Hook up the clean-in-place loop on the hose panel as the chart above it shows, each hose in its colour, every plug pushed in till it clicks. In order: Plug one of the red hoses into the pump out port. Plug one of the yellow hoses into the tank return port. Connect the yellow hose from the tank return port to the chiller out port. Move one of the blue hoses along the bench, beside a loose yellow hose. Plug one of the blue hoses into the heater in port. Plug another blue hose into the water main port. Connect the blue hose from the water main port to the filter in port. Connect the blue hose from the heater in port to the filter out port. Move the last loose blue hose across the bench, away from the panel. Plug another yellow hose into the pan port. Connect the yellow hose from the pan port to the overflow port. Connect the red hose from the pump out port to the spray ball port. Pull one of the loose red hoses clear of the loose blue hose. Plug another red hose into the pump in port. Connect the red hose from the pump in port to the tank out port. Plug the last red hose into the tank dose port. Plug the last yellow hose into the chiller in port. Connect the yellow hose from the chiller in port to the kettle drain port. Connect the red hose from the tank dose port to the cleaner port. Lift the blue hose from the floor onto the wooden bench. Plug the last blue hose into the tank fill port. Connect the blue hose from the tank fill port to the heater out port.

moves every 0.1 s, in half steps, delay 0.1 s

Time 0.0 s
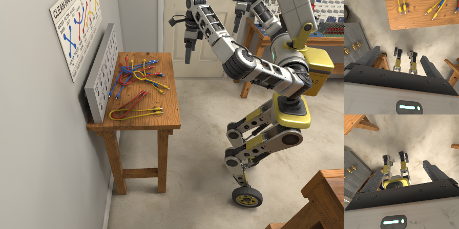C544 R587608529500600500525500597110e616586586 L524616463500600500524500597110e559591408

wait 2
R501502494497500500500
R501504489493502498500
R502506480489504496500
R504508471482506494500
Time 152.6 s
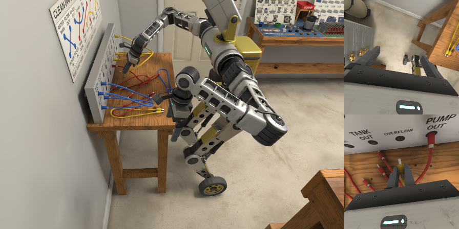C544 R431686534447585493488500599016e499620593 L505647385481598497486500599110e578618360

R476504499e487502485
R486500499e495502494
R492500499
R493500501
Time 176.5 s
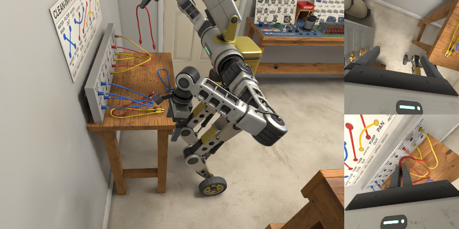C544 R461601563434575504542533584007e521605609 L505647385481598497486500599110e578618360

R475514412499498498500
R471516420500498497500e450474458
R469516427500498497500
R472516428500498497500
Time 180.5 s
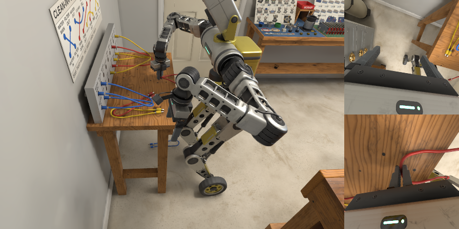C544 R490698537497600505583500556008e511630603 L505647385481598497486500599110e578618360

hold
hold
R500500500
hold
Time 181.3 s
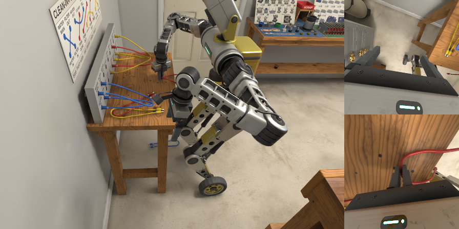C544 R490698538497600505583500556008e511630603 L505647385481598497486500599110e578618360

hold
hold
hold
hold
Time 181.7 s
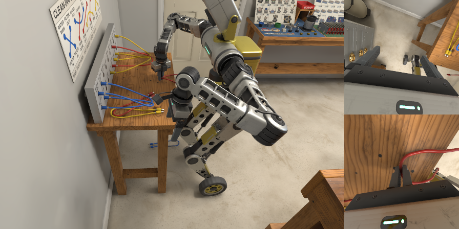C544 R490698538497600505583500556008e511630603 L505647385481598497486500599110e578618360

hold
hold
hold
hold
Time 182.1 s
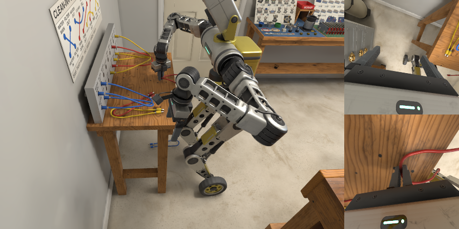C544 R490698538497600505583500556008e511630603 L505647385481598497486500599110e578618360

hold
hold
hold
hold
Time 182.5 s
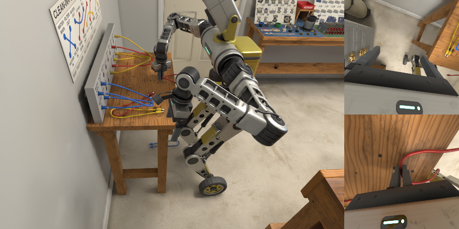C544 R490698538497600505583500556008e511630603 L505647385481598497486500599110e578618360

hold
hold
hold
hold
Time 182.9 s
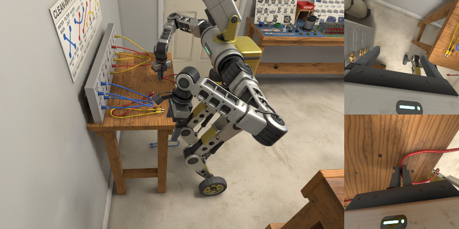C544 R490698538497600505583500556008e511630603 L505647385481598497486500599110e578618360

hold
hold
hold
R481486490497502505500
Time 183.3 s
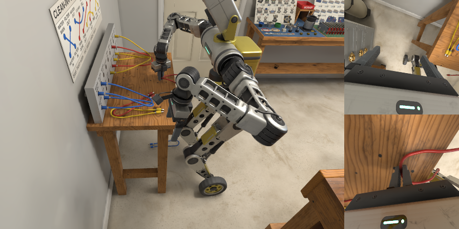C544 R490698538497600505583500556008e511630603 L505647385481598497486500599110e578618360

R461470481495504509500
R450462477496504511500
R448462478496504511500
R450462477495506512500
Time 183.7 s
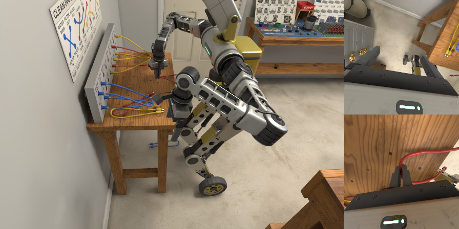C544 R482692534491600502584506553008e507628601 L505647385481598497486500599110e578618360

R451462475495506512500e480484485
R453458477496506514500
R453452477493504514500
R456448474492504512500
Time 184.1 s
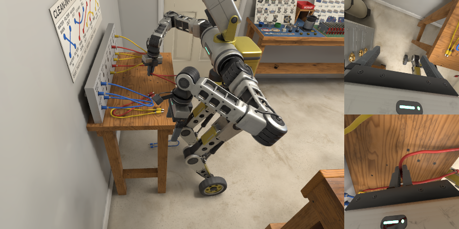C544 R472683529482598499586516549008e503625598 L505647385481598497486500599110e578618360

R459446472492504512500
R459446472493502514500
R458446477493502511500
R458446477493504511500
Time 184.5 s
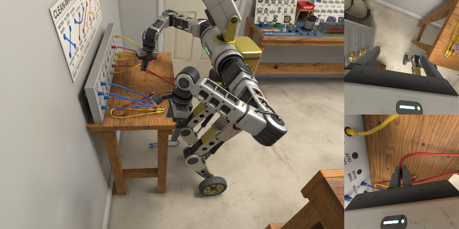C544 R463671523473596494585527546008e500622594 L505647385481598497486500599110e578618360

R460446476492504512500
R463444476492502512500e489478486
R463442476492502512500e489476486
R463442476493502511500e485476479
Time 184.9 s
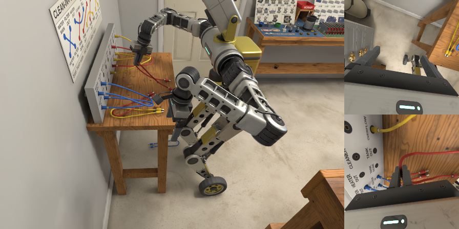C544 R454659518465593489583536542007e497618591 L505647385481598497486500599110e578618360

R463446476493502511500
R465448480495502509500
R468452480495502509500
R472458482496500508500
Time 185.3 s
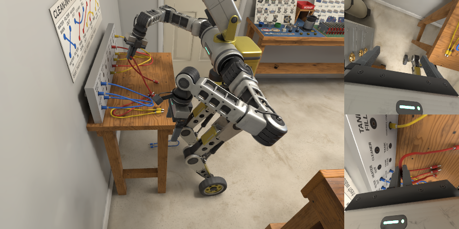C544 R446648513458590486581544539007e494614586 L505647385481598497486500599110e578618360

R475460482495500507500
R477462485497500505500
R480466485497500505500
R481468487497500505500
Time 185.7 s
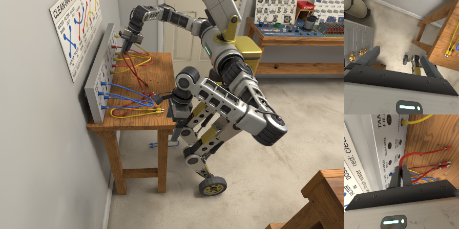C544 R441639510454587484579548538007e492611583 L505647385481598497486500599110e578618360

R481468487497500505500
R481466487497500505500
R483466488498500507500
R483466488
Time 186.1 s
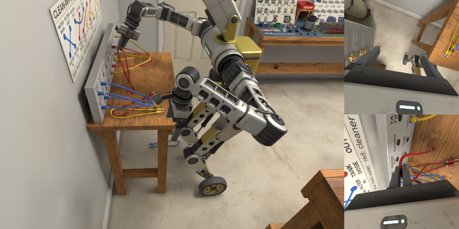C544 R437632507451585482577552537007e490609580 L505647385481598497486500599110e578618360

R483470488498500504500
R488482492
hold
R500498500
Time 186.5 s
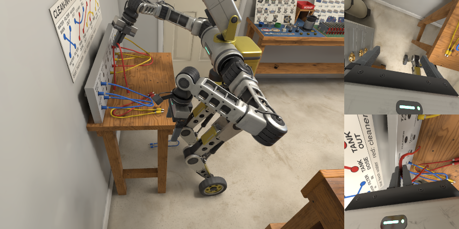C544 R434627505449584481575555537007e489607577 L505647385481598497486500599110e578618360

hold
hold
hold
hold
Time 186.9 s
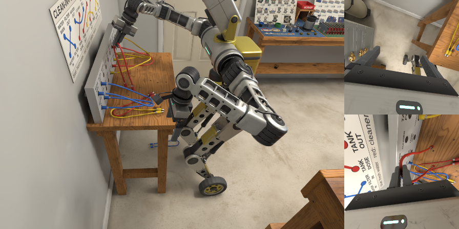C544 R434627505449584481575555537007e489607577 L505647385481598497486500599110e578618360

hold
hold
hold
hold
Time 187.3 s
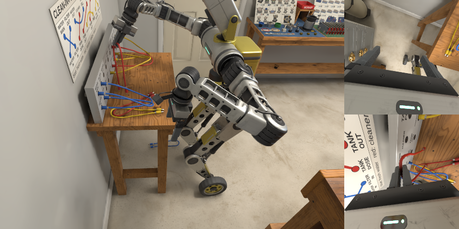C544 R434627505449584481575555537007e489607577 L505647385481598497486500599110e578618360

hold
hold
hold
hold
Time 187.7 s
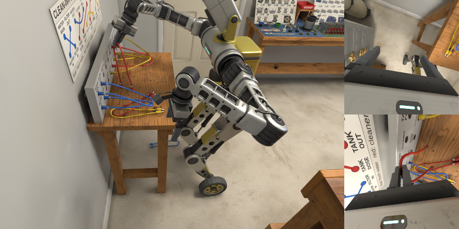C544 R434627505449584481575555537007e489607577 L505647385481598497486500599110e578618360

hold
hold
hold
hold
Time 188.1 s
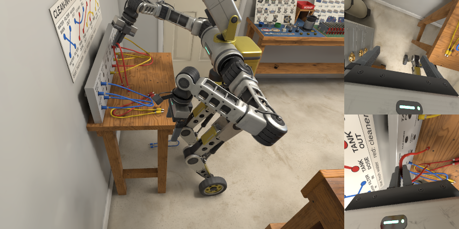C544 R434627505449584481575555537007e489607577 L505647385481598497486500599110e578618360

hold
hold
hold
hold
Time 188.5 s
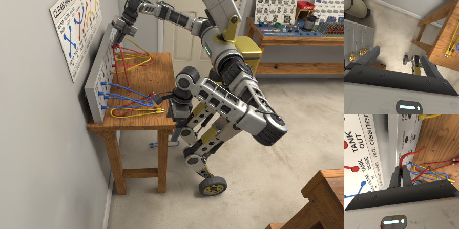C544 R434627505449584481575555537007e489607577 L505647385481598497486500599110e578618360

hold
hold
hold
hold
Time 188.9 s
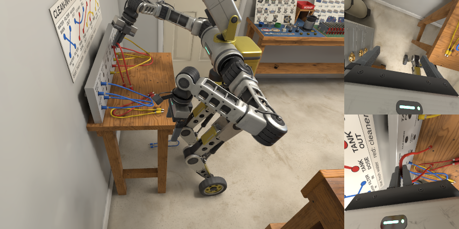C544 R434627505449584481575555537007e489607577 L505647385481598497486500599110e578618360

hold
hold
hold
hold
